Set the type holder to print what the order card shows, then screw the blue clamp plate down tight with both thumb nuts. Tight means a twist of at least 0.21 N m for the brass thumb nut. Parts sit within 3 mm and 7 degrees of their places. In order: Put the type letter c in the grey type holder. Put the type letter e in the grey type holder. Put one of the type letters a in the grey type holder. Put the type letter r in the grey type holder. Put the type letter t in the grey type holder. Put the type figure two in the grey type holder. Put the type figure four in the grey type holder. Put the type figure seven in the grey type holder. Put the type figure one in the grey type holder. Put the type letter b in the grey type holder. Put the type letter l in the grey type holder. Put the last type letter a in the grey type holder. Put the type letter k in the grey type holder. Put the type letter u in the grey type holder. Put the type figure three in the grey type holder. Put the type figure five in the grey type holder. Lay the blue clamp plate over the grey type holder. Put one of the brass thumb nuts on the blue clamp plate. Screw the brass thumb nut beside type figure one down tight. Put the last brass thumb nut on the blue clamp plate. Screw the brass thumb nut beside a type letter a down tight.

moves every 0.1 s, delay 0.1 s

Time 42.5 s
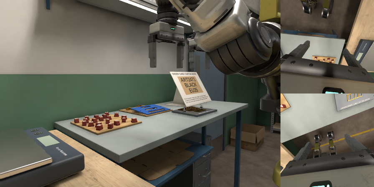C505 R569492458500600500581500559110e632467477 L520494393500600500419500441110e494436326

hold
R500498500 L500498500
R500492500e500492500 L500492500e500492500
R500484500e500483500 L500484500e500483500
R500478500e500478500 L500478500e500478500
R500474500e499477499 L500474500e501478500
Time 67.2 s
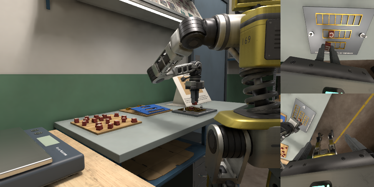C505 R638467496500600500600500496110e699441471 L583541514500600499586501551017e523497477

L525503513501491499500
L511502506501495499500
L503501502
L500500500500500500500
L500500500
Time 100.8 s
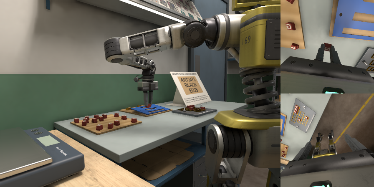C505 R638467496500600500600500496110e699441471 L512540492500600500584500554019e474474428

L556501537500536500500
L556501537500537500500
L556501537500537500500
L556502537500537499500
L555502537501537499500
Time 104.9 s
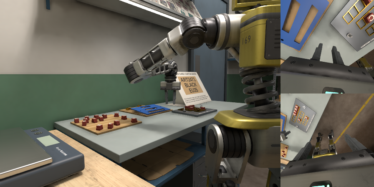C505 R638467496500600500600500496110e699441471 L539541502500600501595500469032e490495451

L450501454499477499500
L450503454500477500500
L451504455500478500500
L452504457499478500500
L453505458499479500500e508429478
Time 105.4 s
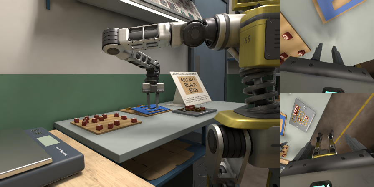C505 R638467496500600500600500496110e699441471 L512542477500600500599500511032e472461423

L455506461500480500500e511448481
L465506470501484500500
L477506480500490500500
L489504490499495500500
L496502497
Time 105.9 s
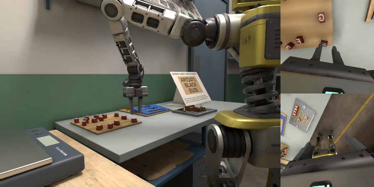C505 R638467496500600500600500496110e699441471 L491545460501600500590499543032e476436415

hold
hold
hold
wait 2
L501499501
hold
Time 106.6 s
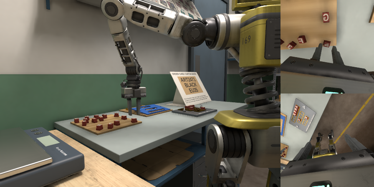C505 R638467496500600500600500496110e699441471 L490546459500600500590500544032e477436415

L501500500
hold
hold
L499507499500501500500
L498514498
L499516499
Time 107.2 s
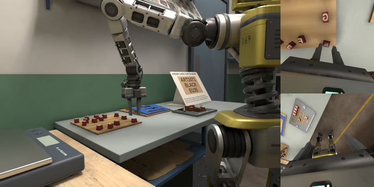C505 R638467496500600500600500496110e699441471 L491547459500600500590500543032e476436415

L500513500501500501500
L500507500
L500502500500500500478
hold
hold
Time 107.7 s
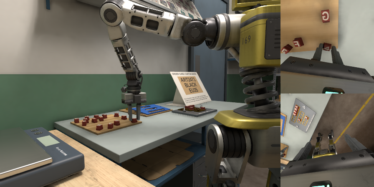C505 R638467496500600500600500496110e699441471 L490552458500600500590500543019e475441417

hold
L500498500
L500489500
L501480501500501500500
L508478507500504500500
L517482516500508500500
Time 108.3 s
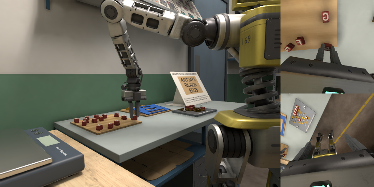C505 R638467496500600500600500496110e699441471 L490548459500600500591500542019e476437415

L529486527500514500500
L540490536500519500500
L544494540500521500500
L544497541500521500500
L544498541500520500500e505587532
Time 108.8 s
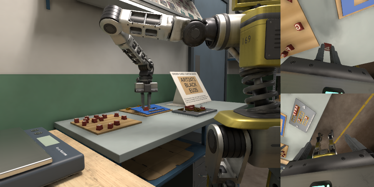C505 R638467496500600500600500496110e699441471 L508540474500600500599500515019e473452421

L545499541500521500500e518580542
L547499543500522501500
L548501543500522501500
L548501543500523500500
L549501543501523500500
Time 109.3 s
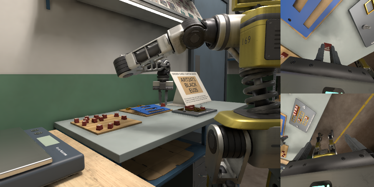C505 R638467496500600500600500496110e699441471 L533540497499600500597500475019e484491444

L549501543501523500500
L548502543500523500500
L546503542500522499500
L544504540501521499500
L535505532501516500500
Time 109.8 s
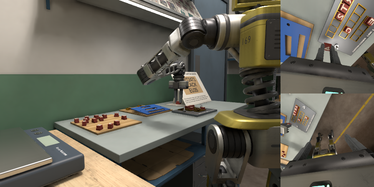C505 R638467496500600500600500496110e699441471 L559541520499600499577500437019e510498470

L524504521501511500500
L512503511501506499500
hold
hold
hold
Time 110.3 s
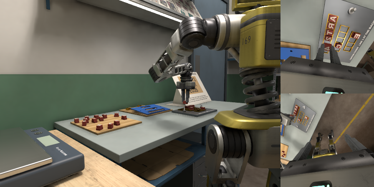C505 R638467496500600500600500496110e699441471 L571542530500600500564500423019e522496478

hold
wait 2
L499501500
hold
hold
L500508500
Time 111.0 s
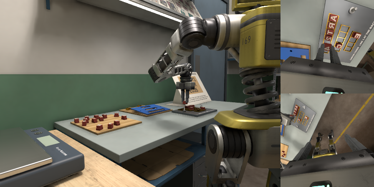C505 R638467496500600500600500496110e699441471 L570542530500600500564500423019e522496477

L500515500
L500517500
L500514500
L500512500
L500509500
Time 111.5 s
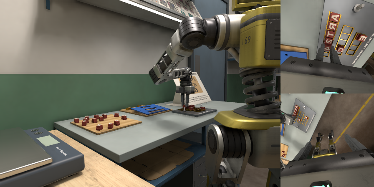C505 R638467496500600500600500496110e699441471 L570550530500600500564500424019e522498476

L500505500
hold
hold
L500501500500500500514
L500501500500500500513
hold
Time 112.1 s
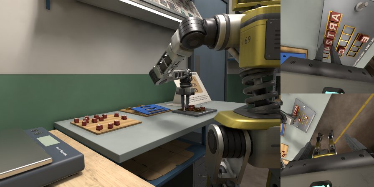C505 R638467496500600500600500496110e699441471 L570551530500600500564500423033e523499476

hold
L500494500
L500484500
L495480498500496500500
L485485495500489500500
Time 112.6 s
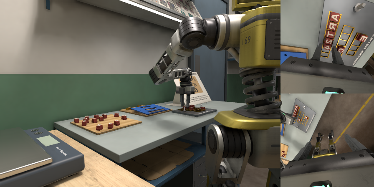C505 R638467496500600500600500496110e699441471 L570548530500600500564500423032e522498476

L472491489500479500500
L457493483499468500500
L448494479499460500500
L444495477500457500500e461503466
L443496477500457500500e463501463
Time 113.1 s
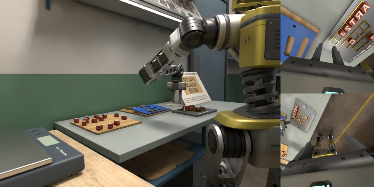C505 R638467496500600500600500496110e699441471 L552542523500600500592500461032e507497468

L442497477500457500500
L442498477500456500500
L443498477499456500500
L443499478499457500500
L443500478500457500500
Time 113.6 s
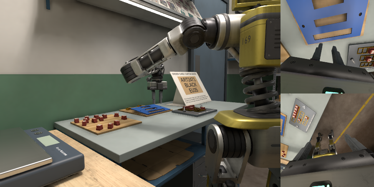C505 R638467496500600500600500496110e699441471 L520541511500600500591500542032e487494447

L443501477500456500500
L442501477500456500500
L442502477499457500500
L443502477499457500500
L443503477500456500500
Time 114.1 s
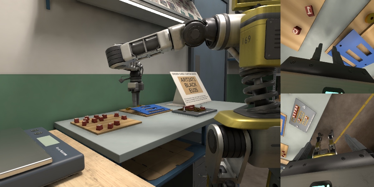C505 R638467496500600500600500496110e699441471 L489541499500600500530500595032e475478428

L442504477500456501500
L444505478500458501500
L447506479500460500500
L455506482500467500500
L469506487500477500500
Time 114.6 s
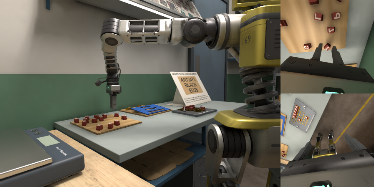C505 R638467496500600500600500496110e699441471 L458544487500600500452500588032e473457424

L483505492499487500500
hold
hold
L500500500
hold
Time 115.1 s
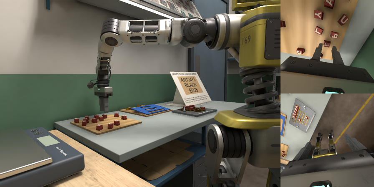C505 R638467496500600500600500496110e699441471 L449545483500600500433501574032e472458424

L501504500500500501500
L502511501501499501500
L501515500
L500515500500499500500
L500511500
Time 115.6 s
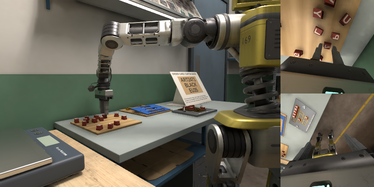C505 R638467496500600500600500496110e699441471 L449550483499600500432499573032e472461424

hold
L500501500500500500478
hold
hold
hold
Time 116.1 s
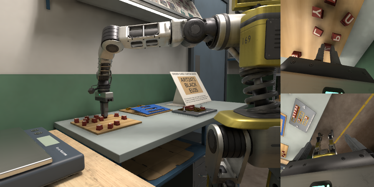C505 R638467496500600500600500496110e699441471 L449552483500600500432500573019e472464423

L500494500
L500483500
L506477502500505500500
L516479506500512500500
L530485512500523500500
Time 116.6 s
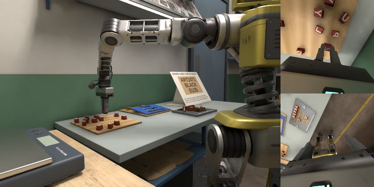C505 R638467496500600500600500496110e699441471 L451545484499600500436499577019e472458424

L546488518500536500500
L557491522499545500500
L561495523499548500500
L561499524500548499500
L561499525500548499500
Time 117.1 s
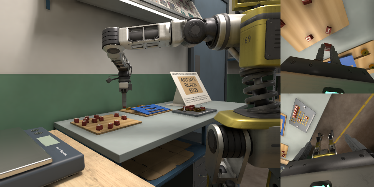C505 R638467496500600500600500496110e699441471 L479540494499600500506500600019e473465424

L562499525500549500500
L563500524500549500500
L563500524500549500500
L562500524500549500500
L562501524500548499500
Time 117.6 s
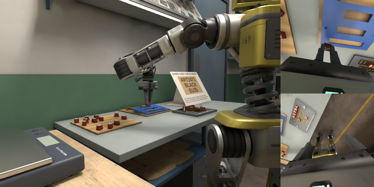C505 R638467496500600500600500496110e699441471 L513540507499600500584501555019e483492440

L562502523500548499500
L562502523500549500500
L562503523500549500500
L560503523500547500500
L557503522500545500500
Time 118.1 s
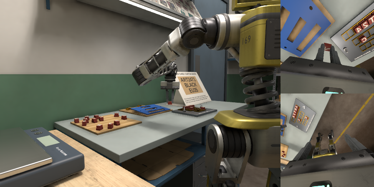C505 R638467496500600500600500496110e699441471 L547541520499600500594501466019e501499462

L547503518501538499500
L533503512501527499500
L518503507500515499500
L507502503
L501500501500501500500
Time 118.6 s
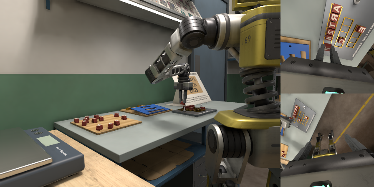C505 R638467496500600500600500496110e699441471 L566543527500600500565500424019e517497474

hold
hold
L500508500
L500515500
L500517500
L500515500
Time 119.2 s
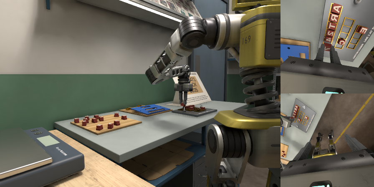C505 R638467496500600500600500496110e699441471 L566546527499600500564500424019e518498474

L500512500
L500508500
L500504500
hold
hold
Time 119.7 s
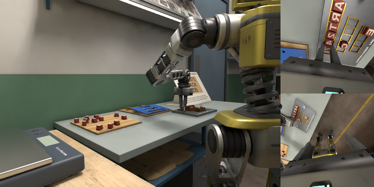C505 R638467496500600500600500496110e699441471 L566551527499600500564500424019e518500473

L500501500500500500514
L500501500500500500513
hold
hold
L500494500
L500484500
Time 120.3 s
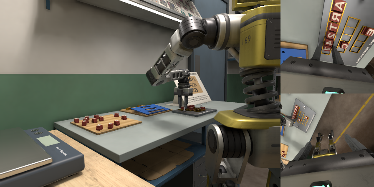C505 R638467496500600500600500496110e699441471 L566552527499600500564500424032e518500473

L494480498500499500500
L485484495500496500500
L470490489500493500500e476500486
L455492483500489499500e464500476
L444493480500486499500e458496469
